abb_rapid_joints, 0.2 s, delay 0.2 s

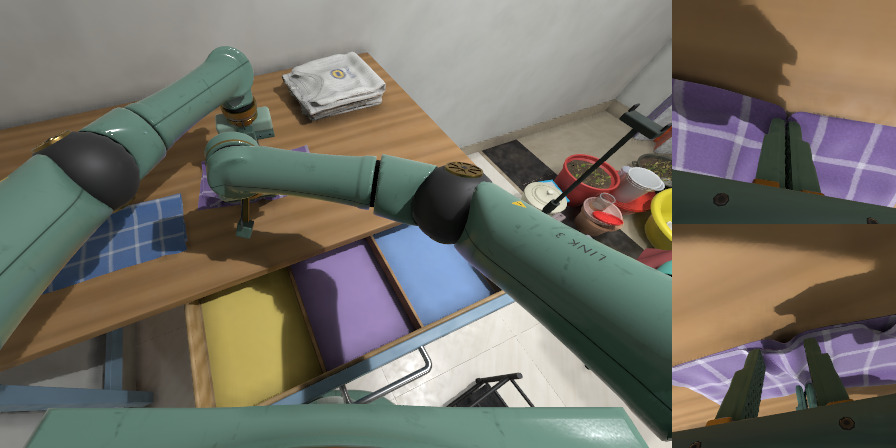R joints 79 -14 -87 64 67 -92 98, 546 160 816, 48 10 -87, -21 98 -1, 36. L joints 83 12 -69 38 97 -102 -109, 666 193 804, 2 0 -100, 27 -96 0, 2. Torso joints 255. Base. Head 0 57. Camera 171 0 1276, 54 0 -84, 0 -100 0
T_ROB_R: MoveAbsJ [78.7,-14.2,-87.4,64.4,66.7,-92.2,97.6], vmax, fine, tool0;
T_ROB_R: g_MoveTo 36.0;
T_ROB_L: MoveAbsJ [83.0,12.1,-69.2,37.7,97.3,-102.4,-109.1], vmax, fine, tool0;
T_ROB_L: g_MoveTo 2.1;
Set_torso [254.7];
Set_base [0.0,0.0,0.0];
Set_head [-0.1,57.1];

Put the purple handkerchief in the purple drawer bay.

T_ROB_R: MoveAbsJ [78.1,-14.9,-87.8,62.4,65.6,-90.4,96.4], vmax, fine, tool0;
T_ROB_L: MoveAbsJ [82.9,12.0,-69.2,37.3,97.0,-101.9,-109.5], vmax, fine, tool0;
T_ROB_L: g_MoveTo 3.5;
